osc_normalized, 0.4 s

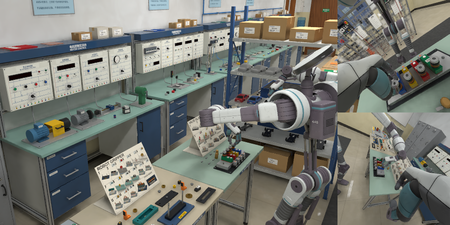R 598 -401 383, 0 0 -100, 17 99 0, 22, tips 24 29 133, 25 88 135, 9 54 92. L 557 67 113, 0 0 -100, 92 40 0, 13, tips 24 -40 153, 35 -77 155, 8 -69 152. Base. Camera -1105 1653 1169, 81 -48 -34, -52 -86 0

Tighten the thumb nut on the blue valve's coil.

[0.000, 0.000, 0.000, 0.000, 0.000, 0.000, 0.63, 0.000, 0.000, 0.000, 0.000, 0.000, 0.000, 0.000, 0.000, 0.000, 0.002, 0.003, 0.000, 0.012, 0.005, -0.161, 0.99, 0.000, 0.000, 0.000, 0.000, 0.000, 0.000, 0.004, -0.006, 0.000, 0.000, 0.000, 0.000]
